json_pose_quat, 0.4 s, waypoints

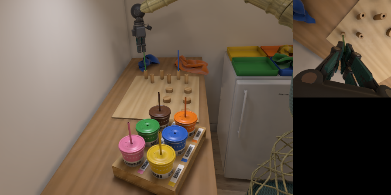R 923 -465 1017, 0 0 -100, -47 88 0, 5. Camera 555 854 1438, 23 -84 -49, -97 -22 -8
{"arm": {"position": [0.923, -0.465, 1.017], "rotation": [0.001, -0.241, 0.970, 0.002], "gripper": 0.005}}

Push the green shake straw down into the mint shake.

{"arm": {"position": [0.923, -0.464, 1.082], "rotation": [0.001, -0.241, 0.970, 0.001], "gripper": 0.000}}
